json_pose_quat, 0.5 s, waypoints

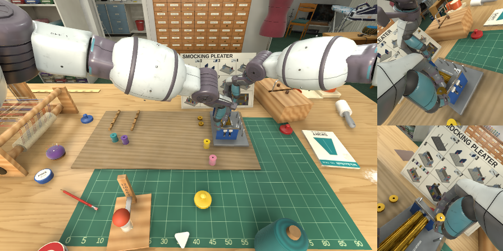R 908 -209 115, 0 0 -100, 96 29 0, 15, tips 21 38 153, 34 73 154, 9 74 153. L 741 -129 115, 1 -1 -100, -84 54 -1, 14, tips 29 -38 153, 34 -77 155, 8 -69 152. Base. Head 0 41. Camera 194 0 583, 75 0 -66, 0 -100 0
{"right": {"position": [0.908, -0.209, 0.115], "rotation": [0.002, -0.596, -0.803, -0.001], "gripper": 0.015, "thumb": [0.021, 0.038, 0.153], "index": [0.034, 0.073, 0.154], "middle": [0.009, 0.074, 0.153]}, "left": {"position": [0.741, -0.129, 0.115], "rotation": [0.001, -0.480, 0.877, -0.004], "gripper": 0.014, "thumb": [0.029, -0.038, 0.153], "index": [0.034, -0.077, 0.155], "middle": [0.008, -0.069, 0.152]}, "base": [0.000, 0.000, 0.000], "head": [0.000, 0.722]}

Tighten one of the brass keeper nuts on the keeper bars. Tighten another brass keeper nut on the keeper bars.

{"right": {"position": [0.908, -0.208, 0.115], "rotation": [0.001, -0.764, -0.645, 0.001], "gripper": 0.000, "thumb": [0.025, 0.064, 0.144], "index": [0.032, 0.061, 0.150], "middle": [0.009, 0.063, 0.148]}, "left": {"position": [0.740, -0.131, 0.115], "rotation": [0.000, -0.477, 0.879, -0.004], "gripper": 0.020, "thumb": [0.029, -0.035, 0.153], "index": [0.034, -0.080, 0.156], "middle": [0.008, -0.073, 0.153]}, "head": [0.000, 0.724]}
